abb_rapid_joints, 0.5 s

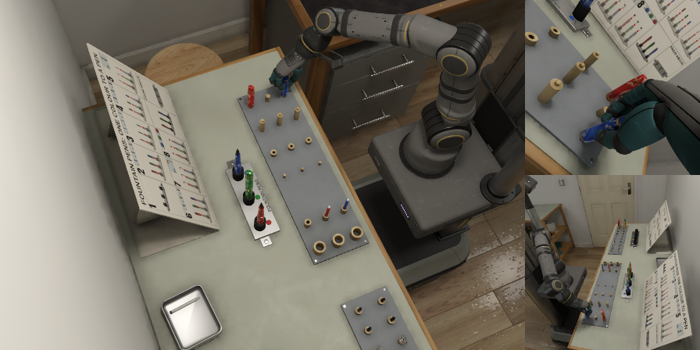R joints 18 4 -37 114 44 47 -82, 363 -269 912, -1 -4 -100, 100 0 -1, 10, tips 13 27 104, 18 49 105, 3 50 105. Torso joints 432. Base. Camera 776 476 2148, -19 -39 -90, -92 38 3
MoveAbsJ [18.5,3.6,-36.7,114.4,43.5,46.9,-81.8], vmax, fine, tool0;
g_MoveTo 9.9;
Set_thumb [13.2,27.1,103.9];
Set_index [17.8,48.9,104.7];
Set_middle [3.4,50.5,105.0];
Set_torso [432.2];
Set_base [0.0,0.0,0.0];

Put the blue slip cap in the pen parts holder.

MoveAbsJ [18.4,3.6,-36.7,114.3,43.5,46.9,-81.8], vmax, fine, tool0;
g_MoveTo 15.4;
Set_thumb [13.2,24.1,103.9];
Set_index [18.3,51.9,104.7];
Set_middle [3.8,53.6,105.3];
Set_base [0.1,0.0,0.0];
